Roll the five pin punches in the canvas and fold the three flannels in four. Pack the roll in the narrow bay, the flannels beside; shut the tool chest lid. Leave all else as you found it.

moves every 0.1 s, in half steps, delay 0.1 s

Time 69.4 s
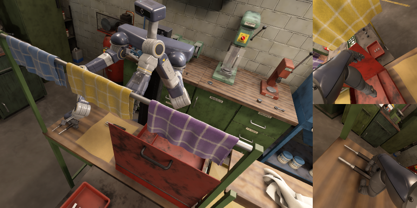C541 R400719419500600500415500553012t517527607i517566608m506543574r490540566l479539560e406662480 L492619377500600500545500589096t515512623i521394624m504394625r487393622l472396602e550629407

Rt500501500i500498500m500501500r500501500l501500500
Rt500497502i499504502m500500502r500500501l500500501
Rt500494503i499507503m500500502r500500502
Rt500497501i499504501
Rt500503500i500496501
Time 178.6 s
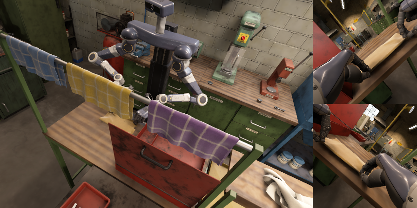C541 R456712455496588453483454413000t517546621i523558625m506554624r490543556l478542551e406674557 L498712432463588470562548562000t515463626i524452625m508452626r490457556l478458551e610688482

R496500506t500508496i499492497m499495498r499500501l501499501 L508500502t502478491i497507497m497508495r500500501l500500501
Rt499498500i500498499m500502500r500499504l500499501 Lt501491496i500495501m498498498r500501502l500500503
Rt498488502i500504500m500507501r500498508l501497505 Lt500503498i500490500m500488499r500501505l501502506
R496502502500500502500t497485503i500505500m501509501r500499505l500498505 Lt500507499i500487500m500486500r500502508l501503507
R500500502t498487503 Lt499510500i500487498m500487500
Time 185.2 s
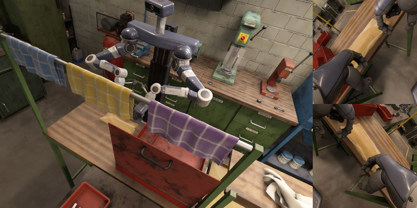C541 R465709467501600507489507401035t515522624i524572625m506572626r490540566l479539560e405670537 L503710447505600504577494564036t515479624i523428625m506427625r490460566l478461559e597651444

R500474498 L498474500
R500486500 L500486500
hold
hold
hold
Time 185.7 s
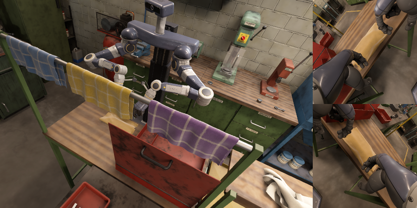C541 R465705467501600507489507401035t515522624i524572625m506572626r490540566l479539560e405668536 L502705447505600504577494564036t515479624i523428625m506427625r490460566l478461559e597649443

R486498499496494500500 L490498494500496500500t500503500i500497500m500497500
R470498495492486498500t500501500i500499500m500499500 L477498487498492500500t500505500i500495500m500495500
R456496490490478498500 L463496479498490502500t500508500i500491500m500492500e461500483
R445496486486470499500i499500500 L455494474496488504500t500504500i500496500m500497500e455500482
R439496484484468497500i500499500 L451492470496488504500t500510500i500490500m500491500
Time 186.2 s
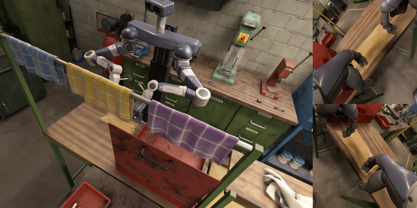C541 R456704464501600500506500400034t515523624i524571625m506571625r490540566l479539560e401665549 L495704442503600503572496569050t515485624i523421625m506421625r490460566l478461559e589649440

R437494486484468497500t500501500i500501500m500499500 L451494470496486504500t500504500i500497500m500497500
R437492484484468497500i500499500 L453494470496486504500t500510500i500490500m500490500
R437494482484470497500i500501500 L455494470496486502500t500503500i500498500m500497500
R443496478484470497500t500505499i500498500m500497499r500500499l500500499 L457496472496486502500t500510500i500490500m500490500e452498490
R449500472484468497500t500502500i500497500m500498500r500501500 L463500475496488502500t500503500i500497500m500497500e458498492
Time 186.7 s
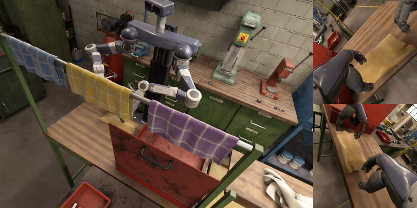C541 R439703459507599486534485407031t515524624i524571625m506570625r490540566l479539560e399660563 L482703433501600500563499578069t515495624i523411625m506411625r490460566l478461559e575651437

R457504464486468495500t500505499i500498500m500497499r500500499 L471504479498488502500t500509500i500491500m500491500e466502495
R462506457488468492500t501512497i499495499m500494498r500500497l501500498 L477506483500488502500t500504500i500497500m500496500
R466508455488466492500t500501500i500499500m500499500r500499500l501500500 L479508485500488500500t501506500i500495500m500494500
R468510455488466492500t501506499i500496500m500497500r500500499l500500499 L479510485498488500500t501504500i500496500m500496500
R466508455488466492500t499495502i501499501m500501502r500500502l500500501 L479508487498490502500t500503500
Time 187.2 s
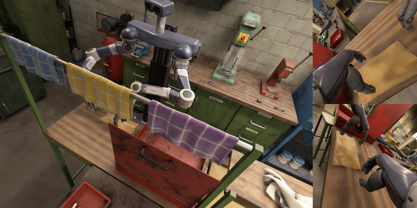C541 R428705447519596478559471424019t515531623i523567625m506565624r490540565l479539558e402668553 L474705428500600500553500585089t515505624i524402626m507402625r490460566l478461559e566652436

R466508457488468492500t500502500i500498500m500498500r500500501 L481510487500490502500
R473506465490476494500t501509497i499495498m500494498r500501498l500501499 L486512491500492500500
R483504477494484496500t500498501i500499500m499500500r500500501l500500501 L492514492500494500500
R492500488496490498500m500502501r500500501 L496514496500496500500
L498514498
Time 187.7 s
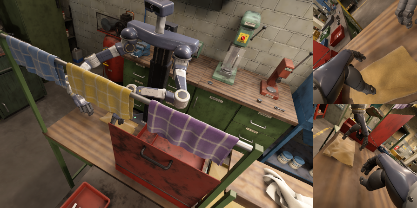C541 R422707438530593476571462440017t515532624i523564625m506563625r490540566l479539559e405669538 L470709425500600500547500588091t515506624i524400626m507400625r490460566l478461559e561654437

L500514500
Rt500499500 L502514502
L502514502e498502500
R502498502 L502514500
L502510500
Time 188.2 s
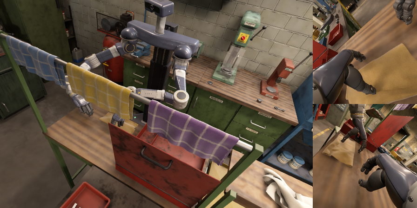C541 R422707438529593476571462441021t515529625i524564625m506564625r490540566l479539560e405669538 L470713425500600500547500588091t515506624i524400626m507400625r490460566l478461559e561656437

L502508502
hold
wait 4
R504498502
Re496492498
hold
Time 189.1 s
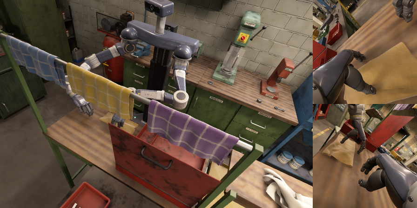C541 R422706438529593476571462441021t515529625i524564625m506564625r490540566l479539560e404668538 L470715425500600500547500588091t515506624i524400626m507400625r490460566l478461559e561657437

hold
hold
L500498500t500497500i500501500m500501500
L500498498t500491502i500504501m500505501r500500499l501500499
L500498496t500496500i500504500m500505500r500500501l501500500
L500498494t500497500i500501500m500501500r500500501
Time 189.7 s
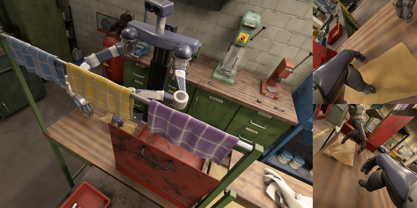C541 R422706439529593476571462441021t515529625i524564625m506564625r490540566l479539560e404668538 L470714425500600500547500588085t515503625i524403626m507403626r490460565l479461559e561656437

L498500494t500491501i500502500m500503500r500500499l500500499
R502498500 L498500496t500496500i500503500m500505500r500500499l500500501
L500498496t500496500m500505500r500499500
L500498494m500505500r500500501l500500501
L500500494t500496500i500502500m500504500
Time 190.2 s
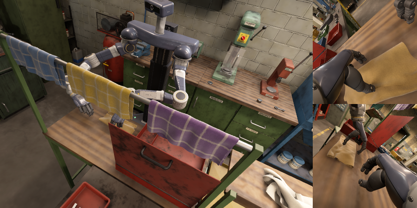C541 R422706438529593476571462441021t515529625i524564625m506564625r490540566l479539560e404668538 L469714423500600500547500588078t515501624i523407626m506409626r490460566l479461560e560656437

L498500496t500494500i500507499m500505500
L498500496i500508499
L498500496t500494501i500503500
Lt500494500i500502500
L502498500
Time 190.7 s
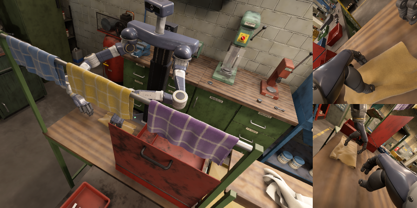C541 R422706438529593476571462441021t515529625i524564625m506564625r490540566l479539560e404668538 L468714422500600500547500588070t515499624i523414625m506414626r490460566l479461560e559656437

hold
Li500502500m500502499
L502500500t501488500i500506500m500506499r500500498l500500498
Lt501479500i500510500m500510499r500500497
L502498500t502470498i499514499m500513498r500500497l501500497
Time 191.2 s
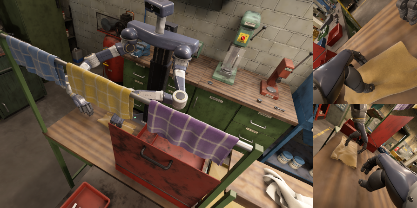C541 R422706438529593476571462441021t515529625i524564625m506564625r490540566l479539560e404668538 L468714422500600500547500588064t515496624i524417625m506417625r490460565l479461559e559656437

L502494500t502470497i499514499m499513498r500500497
L502494500t501477498i499510499m499509498r500500497l501499497
L502496500t501485498i500507499m500507499r500500497
L502492500t500491499i500506499m500506500r500499498l500500498
L502488502t500491499i500506500m500506500l500499499e500488496
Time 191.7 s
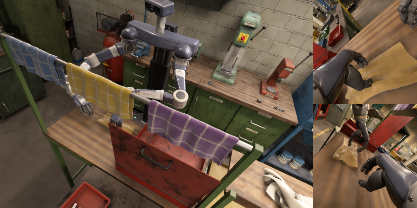C541 R422706438529593476571462441021t515529625i524564625m506564625r490540566l479539560e404668538 L468712422500600500547500588037t515479624i523427625m506427624r490460561l479460555e559655437

L502488504t500492499i500506500m500506500r500499499
Lt501492498i500507499m500507499l500499499
Lt501491498i500507499m500507499r500499499
Lt499502502i501501501m500501502r500501507l500502506
L502500500r500501507l500502506
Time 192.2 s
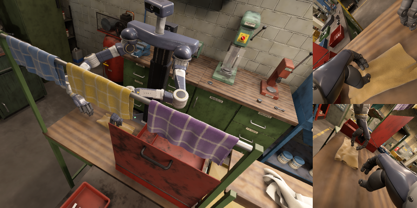C541 R422706438529593476571462441021t515529625i524564625m506564625r490540566l479539560e404668538 L468710422500600500547500588013t516466621i523437624m506437623r490459559l479459554e559654436

Lt500499500i500501500m500502500r500501504l500501504
Lt500502501i500499500m501500500r500500501l500500501
L504500500i500499500m500499500
hold
hold
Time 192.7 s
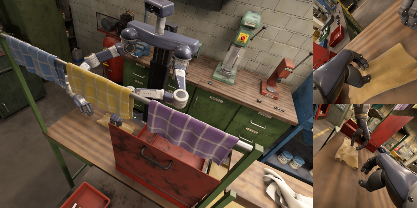C541 R422706438529593476571462441021t515529625i524564625m506564625r490540566l479539560e404668538 L468710422500600500547500588021t515472625i524435625m506435625r490460566l479461559e560654436

hold
R508496506502508504500t500498500i500502500m500502500 L502496502t500501500i500499500m500498500
R516494511506514506500t500496500i500504500m500504500 L502494502t500504500i500496500m500495500
R525492517510522508500t500496500i500504500m500504500 L502492502
R531492519510528510500i500503500m500503500 L502492502t500503500i500496500
R535492521510530510500t500496500i500504500m500504500 L502490502t500504500i500496500m500497500
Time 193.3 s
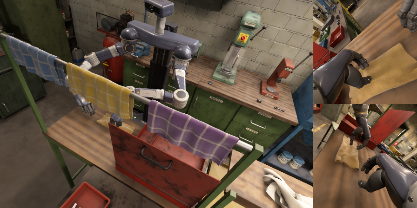C541 R425706441522595478564469430028t515525625i524568625m506568625r490540566l479539560e402667546 L468709422500600500547500588029t515475625i524432625m506431625r490460566l479461559e560653436

R535490523512530510500 L504490502i500496500m500497500
R535492523512530510500t500494500i500506500m500506500e479450519 L506492502t500505500i500495500m500495500
R539494521512530510500t500497500i500503500m500503500 L508494502500502500500
R543498518512530506500t500496500i500504500m500504500 L522496509500510500500t500504500i500496500m500496500
R549502514514532501500t500497500 L539498515502518500500t500504500m500497500
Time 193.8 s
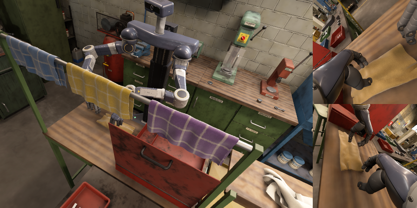C541 R434704446507599485544483412040t515520625i524574625m507574625r490540566l479539560e397655551 L469707422500600500549500587040t515480625i524425625m506425625r490460566l479461559e563653436

R553506512514532501500t500496500i500503500m500503500 L549500518502520498500t500504500i500497500m500497500
R553508512512532502500i500503500m500503500 L551502520502520498500t500503500i500497500m500497500
R551508512512532502500t500497500i500503500m500503500 L551502520502522498500t500503500e560492508
R549506512512532504500t500497500i500503500m500503500 L551502520504522498500t500503500i500497500m500497500e560490508
R546508510512532504500t501497500i500503500m500503500 L551502520504522498500e558492512
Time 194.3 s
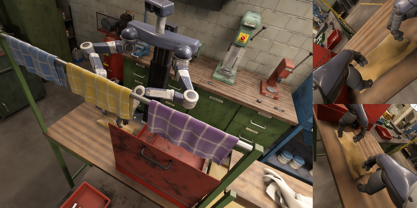C541 R449707450502600497513496401050t514515625i524579625m507580625r490540566l479539560e397651542 L484708427502600502566497575051t515486625i524420625m506420625r490460566l479461559e579652437

R546508508512532502500t501497500i500503500m500503500 L549502518502520498500t500503500i500497500m500497500e557494514
R540508508510530502500 L543504514502518498500
R532512509508524502500 L535510513502514498500
R518512505506514502500t500499500 L520512509502508500500
R508514504e505500486 L508514506
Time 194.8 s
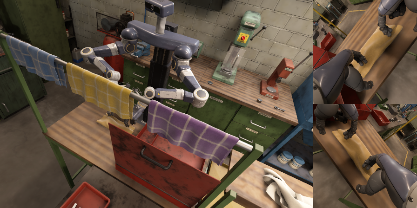C541 R458710452501600505489505401056t515512625i524582625m507582625r490540566l479539560e402656530 L494710431504600503577495564056t514489625i524418625m506418625r490460566l479461559e591651441

R502514504 L500514502
R500512502 L500514502
R500514502 L500516502
R500514502 L502514500
R502510502 L502510502
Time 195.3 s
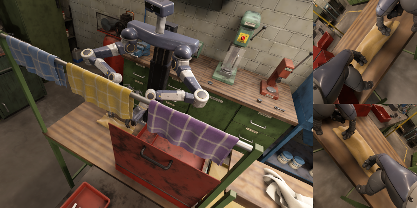C541 R458713452501600505489505401056t515511625i524582625m507582625r490540566l479539560e402657530 L494714431504600503577495564056t514489625i524418625m506418625r490460566l479461559e591654442

R502506502 L500508502
R502504502
hold
Li500500501
hold
L502504504
